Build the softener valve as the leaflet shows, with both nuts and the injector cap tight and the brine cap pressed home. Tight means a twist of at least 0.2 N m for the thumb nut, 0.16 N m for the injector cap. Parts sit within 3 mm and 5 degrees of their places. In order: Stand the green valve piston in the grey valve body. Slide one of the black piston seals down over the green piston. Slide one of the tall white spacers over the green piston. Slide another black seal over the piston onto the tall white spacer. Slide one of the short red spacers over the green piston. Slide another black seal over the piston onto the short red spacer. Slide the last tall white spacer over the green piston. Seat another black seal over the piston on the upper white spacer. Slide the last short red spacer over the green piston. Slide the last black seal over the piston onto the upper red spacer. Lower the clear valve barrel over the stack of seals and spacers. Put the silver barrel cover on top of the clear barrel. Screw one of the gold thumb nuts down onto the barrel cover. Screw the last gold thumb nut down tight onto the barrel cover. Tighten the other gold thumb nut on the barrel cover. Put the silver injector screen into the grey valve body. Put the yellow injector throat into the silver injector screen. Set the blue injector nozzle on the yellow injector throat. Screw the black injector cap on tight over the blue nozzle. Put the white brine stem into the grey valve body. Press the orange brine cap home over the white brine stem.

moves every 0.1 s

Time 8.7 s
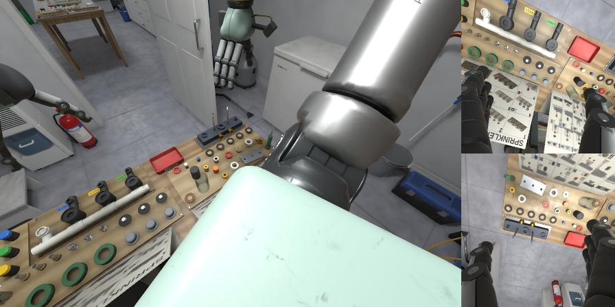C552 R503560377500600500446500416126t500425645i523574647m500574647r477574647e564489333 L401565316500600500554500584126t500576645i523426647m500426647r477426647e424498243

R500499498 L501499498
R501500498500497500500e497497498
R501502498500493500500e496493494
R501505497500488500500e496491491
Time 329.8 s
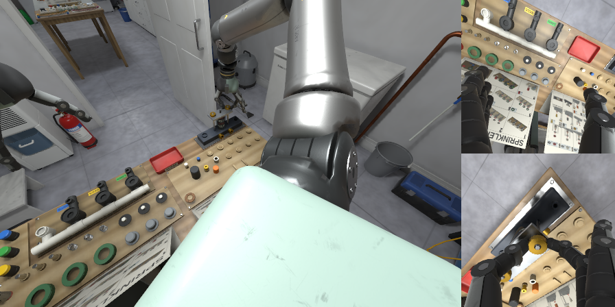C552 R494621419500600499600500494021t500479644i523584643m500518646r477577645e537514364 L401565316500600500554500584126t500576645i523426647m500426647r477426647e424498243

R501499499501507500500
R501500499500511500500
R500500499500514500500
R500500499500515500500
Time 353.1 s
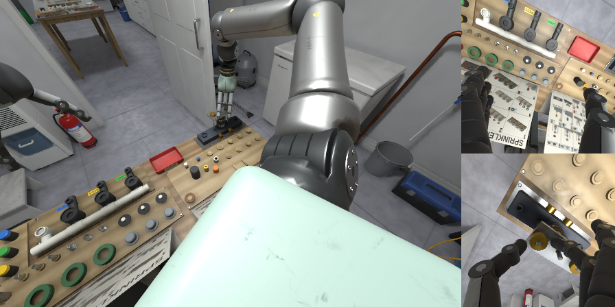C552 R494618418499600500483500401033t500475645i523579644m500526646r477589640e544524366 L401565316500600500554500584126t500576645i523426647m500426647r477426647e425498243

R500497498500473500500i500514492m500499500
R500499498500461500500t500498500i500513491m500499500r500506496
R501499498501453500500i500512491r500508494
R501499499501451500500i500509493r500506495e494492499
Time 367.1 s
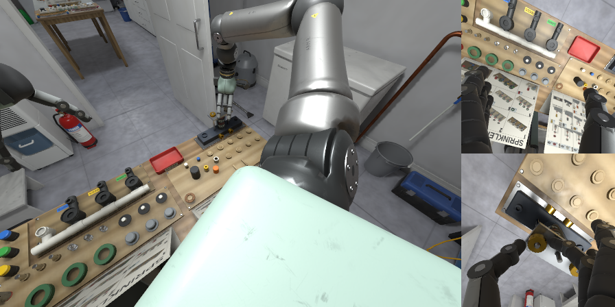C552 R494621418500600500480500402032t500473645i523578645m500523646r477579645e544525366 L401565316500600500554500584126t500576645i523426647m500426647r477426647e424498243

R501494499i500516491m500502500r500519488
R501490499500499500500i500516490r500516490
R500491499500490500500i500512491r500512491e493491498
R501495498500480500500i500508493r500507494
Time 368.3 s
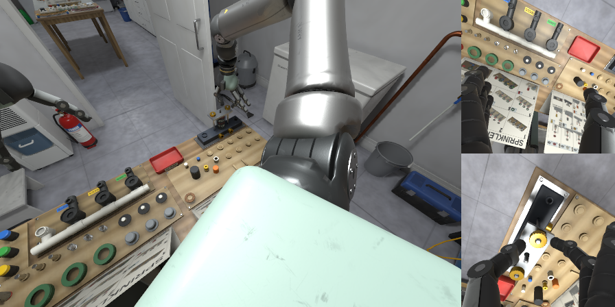C552 R494618418500600499597500476033t500473645i523595635m500525646r477595636e538513363 L401565316500600500554500584126t500576645i523426647m500426647r477426647e424498243

R501498498500450500500r500505496
R500498498500451500500r500505496e490492498
R501499498501451500500
R501499498501450501500i500505496r500504496
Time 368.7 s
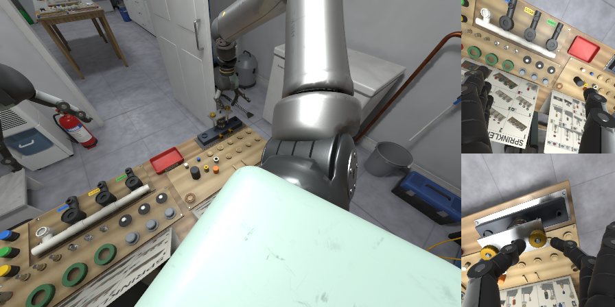C552 R495619418500600500587500549033t500473645i523595635m500525646r477599632e534509361 L401566316500600500554500584126t500576645i523426647m500426647r477426647e424498243

R501498498500450501500r500504497
R500498499500451500500i500504497
R500499499500460500500i500504496
R500499498500471500500i500504497
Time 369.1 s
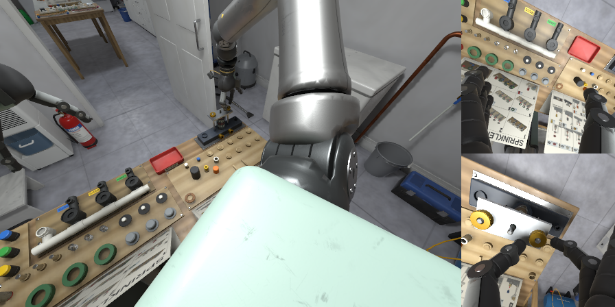C552 R494618418500600500543500590033t500473645i523599632m500525646r477602630e528504359 L401566316500600500554500584126t500576645i523426647m500426647r477426647e424498243

R501501498500484500500
R501504499
R501505499
R500504498
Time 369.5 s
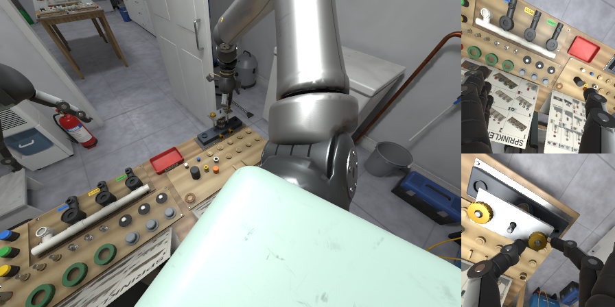C552 R494621418500600499530500595033t500473645i523602629m500525646r477602629e526504359 L401566316500600500554500584126t500576645i523426647m500426647r477426647e424498243

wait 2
R500499499
hold
Rt500501500m500499500
Rt500505500m500495500
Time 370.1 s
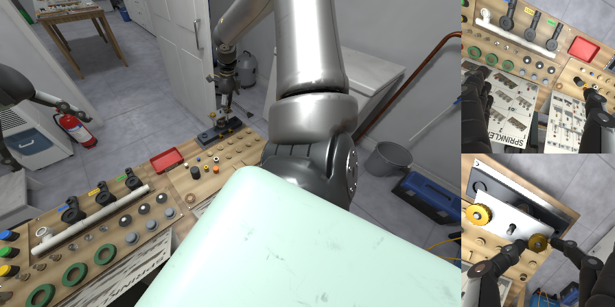C552 R494621418500600499530500595033t500474645i523602629m500525646r477602629e526505359 L401566316500600500554500584126t500576645i523426647m500426647r477426647e424498243

hold
Rt500505500m500495500
Rt500502500m500499500
Rt500504499i500499501m500494498r500499501
Rt500509497i500494505m500485495r500495504
Rt500515495m500478491r500494505
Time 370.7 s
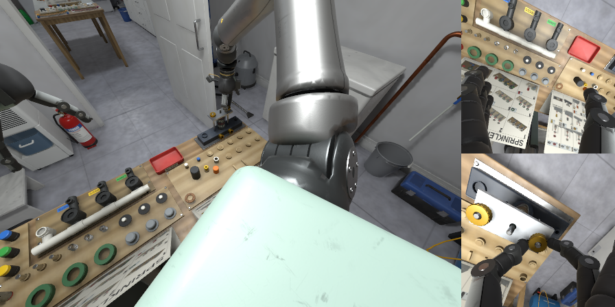C552 R494621418500600500530500595023t500478645i523601630m500519646r477601630e526505359 L401566316500600500554500584126t500576645i523426647m500426647r477426647e424498243

Rt500514495i500494505r500494505
Rt500515495i500494505m500479492r500494505
Rt500514495i500494505m500480492r500494505
Ri500493505r500493505
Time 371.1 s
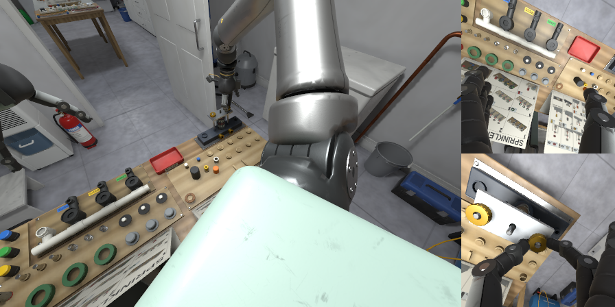C552 R494621418500600499530500595021t500480645i523594636m500518646r477594636e526505359 L401566316500600500554500584126t500576645i523426647m500426647r477426647e424498243

Rt500513495m500481492r500493504
Rm500481493r500496503
Rt500512496i500496502m500482493r500495503
R501498499501502500500i500496502r500494503
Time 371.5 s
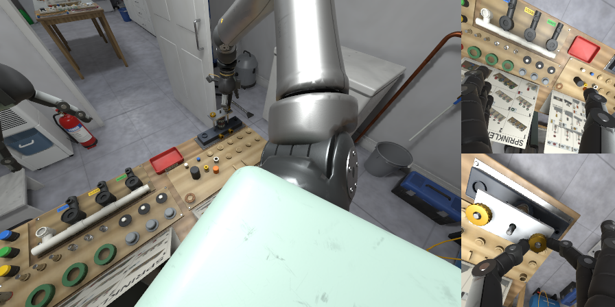C552 R494621418500600500530500595021t500479645i523587641m500518646r477587641e526505359 L401566316500600500554500584126t500576645i523426647m500426647r477426647e424498243

R501498499501505500500i500495503r500498501
R501498499500508500500i500495503r500498501
R501498499500510500500i500495502r500497501
R500498499500512500500i500498501m500483494r500497502
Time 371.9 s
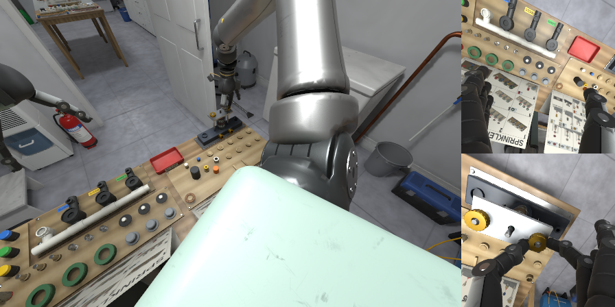C552 R495621418500600500542500591021t500479645i523581644m500518646r477582643e527505359 L401566316500600500554500584126t500576645i523426647m500426647r477426647e424498243

R500498499500512500500i500498500r500497501
R500498499500509500500t500512496i500497501r500497501
R500498499500507500500i500497501m500484494r500499500
Rt500511496i500498501r500497501
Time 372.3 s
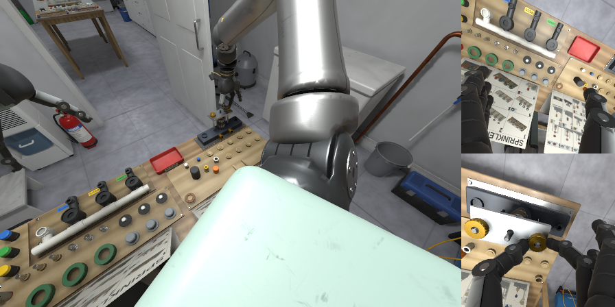C552 R494621418500600499553500585021t500479645i523579644m500518646r477580644e528506360 L401566316500600500554500584126t500576645i523426647m500426647r477426647e424498243

Rm500485495
hold
Rm500486495
R501498498501501500500t500510496
R501498498501504500500
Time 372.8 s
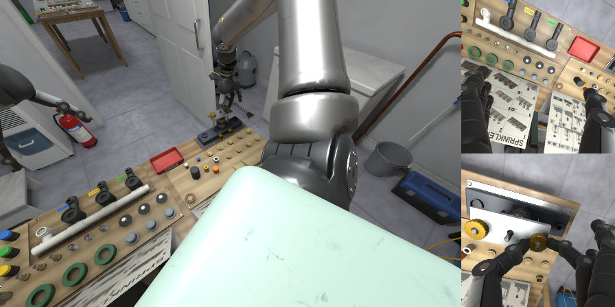C552 R494621418500600500554500584021t500479645i523578645m500518646r477578645e529506360 L401566316500600500554500584126t500576645i523426647m500426647r477426647e424498243

R501498499500507500500m500487495
R501499499500511500500
R501499499500515500500
R501499499500517501500t500511496m500486495
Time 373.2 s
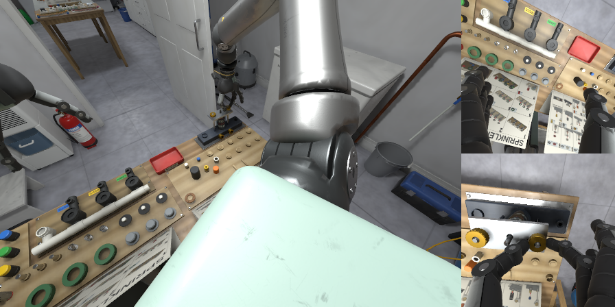C552 R494621419500600500569500573021t500479645i523578645m500518646r477578645e530507360 L401566316500600500554500584126t500576645i523426647m500426647r477426647e424498243

R501499499500517500500t500512496m500485494
R500498499500514500500
R500499499500510500500
R501499498500506500500
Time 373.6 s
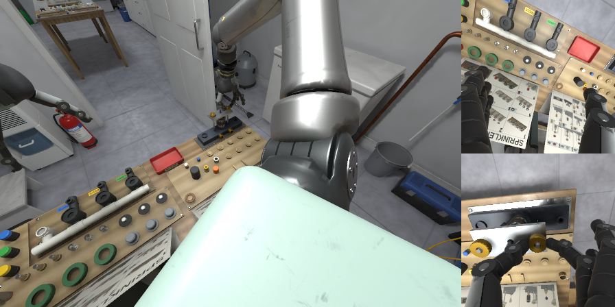C552 R494621419500600500581500559021t500479645i523578645m500518646r477578645e531508361 L401566316500600500554500584126t500576645i523426647m500426647r477426647e424498243

hold
Rm500484494
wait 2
R501498498500504500500
R501498499500508500500
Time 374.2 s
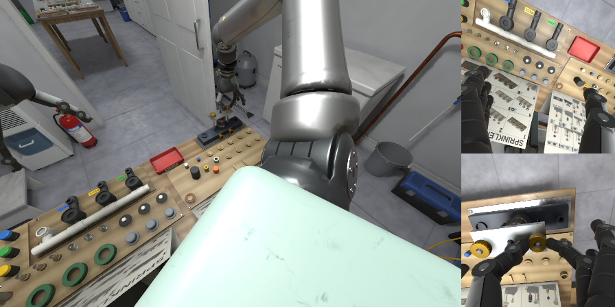C552 R494621418500600500581500558021t500479645i523578645m500518646r477578645e532508361 L401566316500600500554500584126t500576645i523426647m500426647r477426647e424498243

R501498499500512500500
R501498499500515500500
R501499499500517500500
R501499499501517500500e504508504
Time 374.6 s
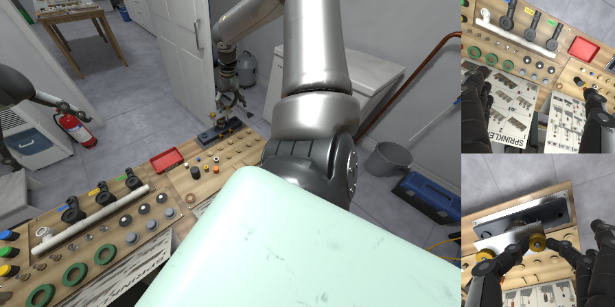C552 R495621419500600499591500542021t500479645i523578645m500518646r477578645e533510362 L401566316500600500554500584126t500576645i523426647m500426647r477426647e424498243

R501499498501514500500
R501499498500510500500
R501499498500506500500
hold
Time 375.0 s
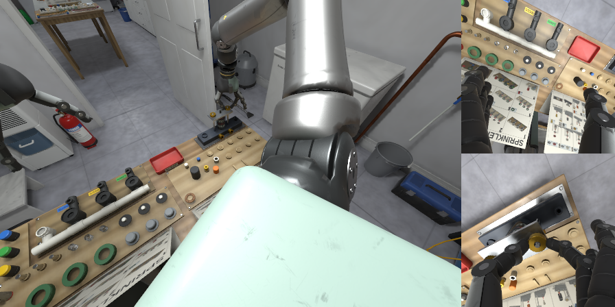C552 R495621418500600500597500524021t500479645i523578645m500518646r477578645e535511362 L401566316500600500554500584126t500576645i523426647m500426647r477426647e424498243

R500498499
hold
hold
R500499500500503500500
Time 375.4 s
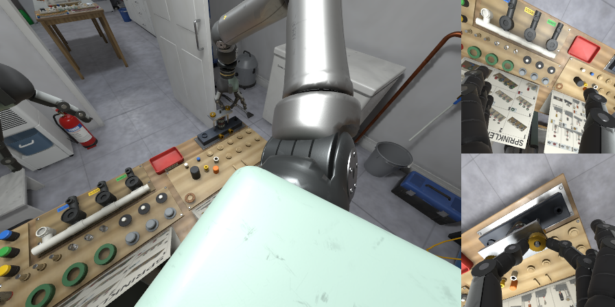C552 R494621418500600500597500524021t500479645i523578645m500518646r477578645e535511362 L401566316500600500554500584126t500576645i523426647m500426647r477426647e424498243

R500499500500506500500m500485495
R501498500500509500500
R501498500500512500500
R501498500500511500500
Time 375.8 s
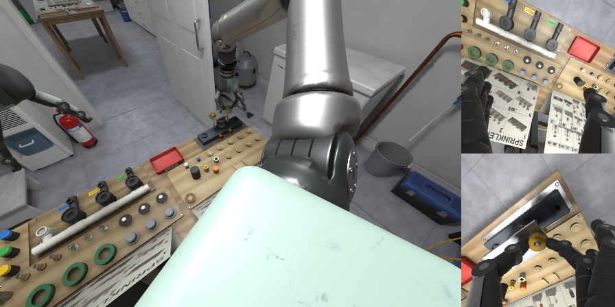C552 R495621418500600499600500509021t500479645i523578645m500518646r477578645e536512363 L401566316500600500554500584126t500576645i523426647m500426647r477426647e424498243

R501498499501509500500
hold
Rt500511496m500487495
hold
Rt500510497m500488496
R501499499500501500500
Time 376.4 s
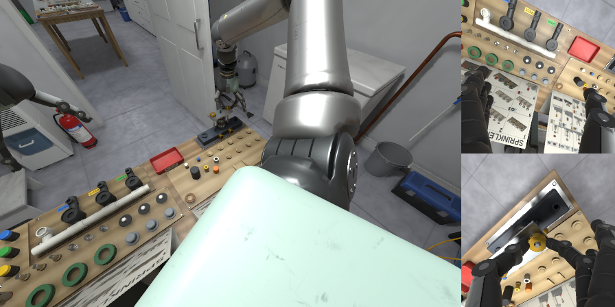C552 R495621418500600500600500503021t500479645i523578645m500518646r477578645e536512363 L401566316500600500554500584126t500576645i523426647m500426647r477426647e424498243

R501499499500504500500
R500498498500507500500
R500498498500511500500
R501499499500515500500
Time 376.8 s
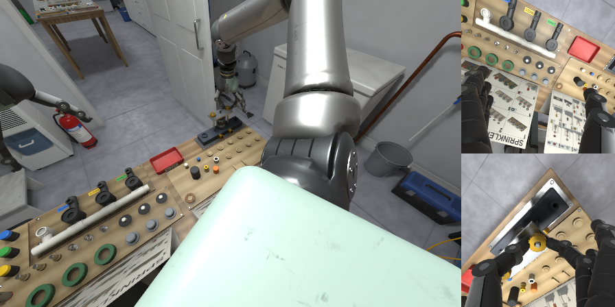C552 R494621418500600500600500493021t500479645i523578645m500518646r477578645e536513363 L401566316500600500554500584126t500576645i523426647m500426647r477426647e424498243

R501499499500517500500m500488496
R501499498500517500500t500509497m500489496
R501499498500514500500
R501499497500511500500
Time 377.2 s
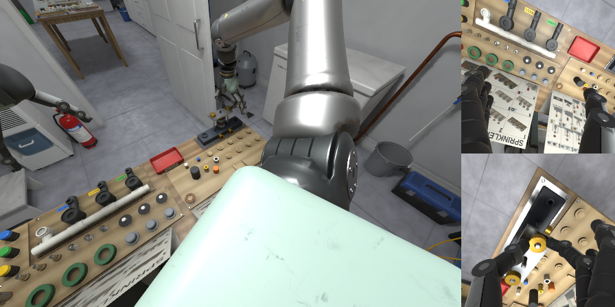C552 R495621419500600500595500470021t500479645i523578645m500518646r477578645e538515363 L401566316500600500554500584126t500576645i523426647m500426647r477426647e424498243

hold
hold
R500498497500504500500
R500498497500508500500
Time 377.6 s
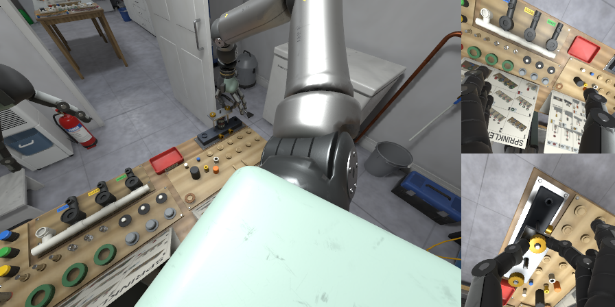C552 R495621419500600500593500463021t500479645i523578645m500518646r477578645e538515363 L401566315500600500554500584126t500576645i523426647m500426647r477426647e424498243

R500499497500512501500
R500499497500515501500
R500499498500517500500
R500499498500516500500
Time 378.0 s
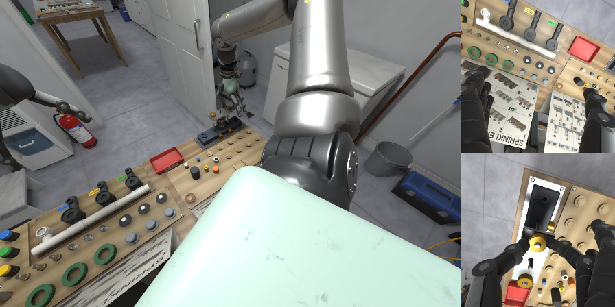C552 R494621418500600500585500447021t500479645i523578645m500518646r477578645e539517364 L401565316500600500554500584126t500576645i523426647m500426647r477426647e424498243

R501498498500513500500
R501498498500510500500
hold
R501498498500502500500t500510497m500488496
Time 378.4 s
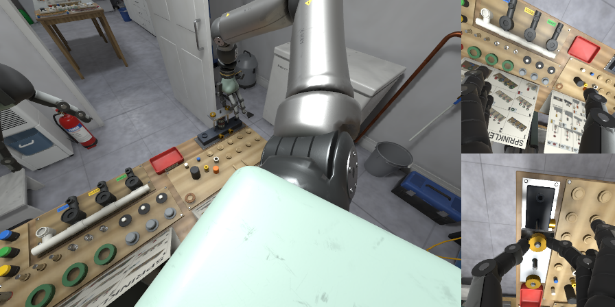C552 R494621418500600500574500433021t500479645i523578645m500518646r477578645e540517364 L401566316500600500554500584126t500576645i523426647m500426647r477426647e424498243

Rm500487495
hold
hold
R501499499500503500500
R501499499500507500500
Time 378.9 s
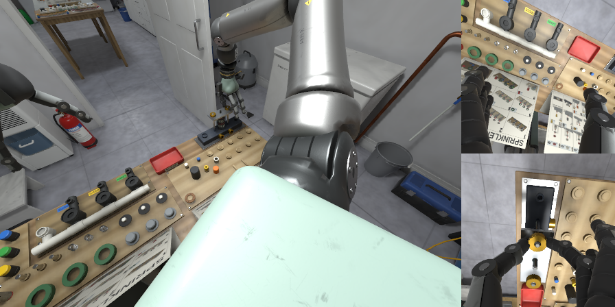C552 R494621418500600499573500432021t500479645i523578645m500518646r477578645e540518365 L401566316500600500554500584126t500576645i523426647m500426647r477426647e424498243

R501498499500510500500
R501498499500512500500
R501498498500512500500
R500498498500509500500
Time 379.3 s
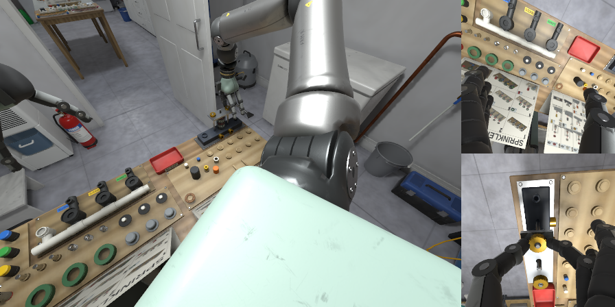C552 R495621418500600499563499422021t500479645i523578645m500518646r477578645e540518365 L401566316500600500554500584126t500576645i523426647m500426647r477426647e424498243

hold
hold
hold
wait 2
R500498497
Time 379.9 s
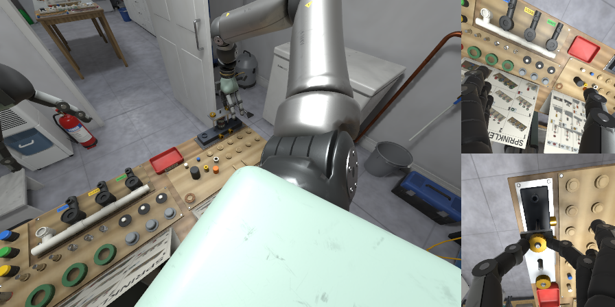C552 R494621418500600499558499419021t500479645i523578645m500518646r477578645e540519365 L401566316500600500554500584126t500576645i523426647m500426647r477426647e424498243

hold
hold
R500498498501504500500
R500498498501508500500
R500498498500512500500
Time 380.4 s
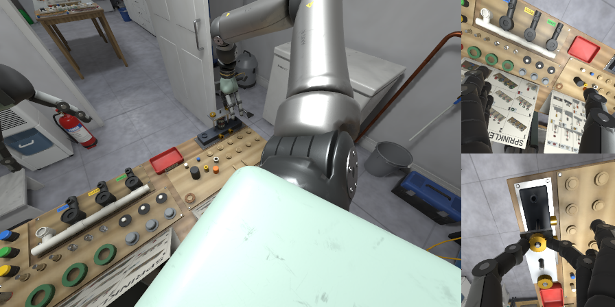C552 R494621418500600500554500416021t500479645i523578645m500518646r477578645e541519365 L401566316500600500554500584126t500576645i523426647m500426647r477426647e424498243

R500498498500515500500
R501499498500517500500
R501499498500517500500
R501499498500514500500e500507502
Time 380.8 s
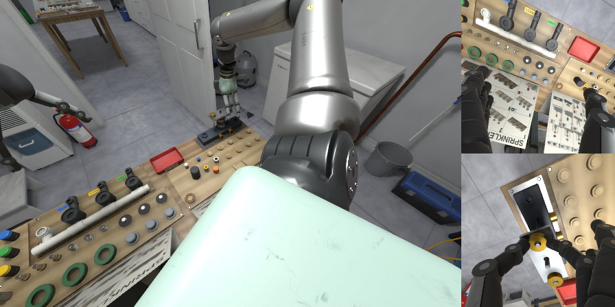C552 R494621418500600500532500405021t500479645i523578645m500518646r477578645e541520365 L401566316500600500554500584126t500576645i523426647m500426647r477426647e424498243

R501499498500510500500
R502499498500505500500
hold
hold
